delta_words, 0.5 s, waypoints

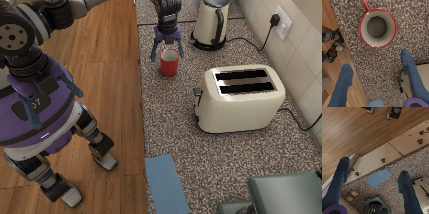R -246 406 300, 0 100 0, 64 0 77, 100. L 17 568 663, 1 100 -1, 98 0 18, 99. Camera 713, -1 81 59, 100 1 0

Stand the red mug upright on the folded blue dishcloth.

R right 0 tipaway 0 L right 13 up 7 away 58 tipaway 0
